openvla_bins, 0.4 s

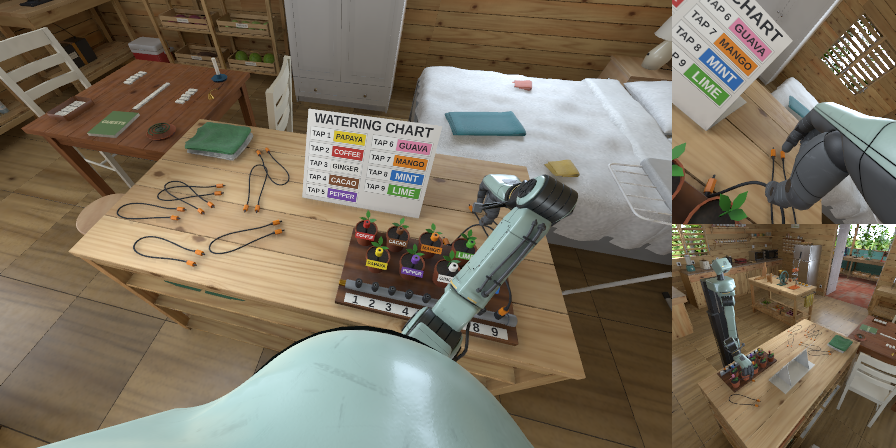R 408 -39 750, 12 50 86, 16 -86 48, 32, tips 20 22 149, 20 93 150, 8 52 90, -13 48 79. Base. Camera 1548, 0 -61 -79

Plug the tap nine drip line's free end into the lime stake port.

124 133 123 136 116 102 28 128 135 128 128 120 128 128 128 128 128 128 128 128 128 128
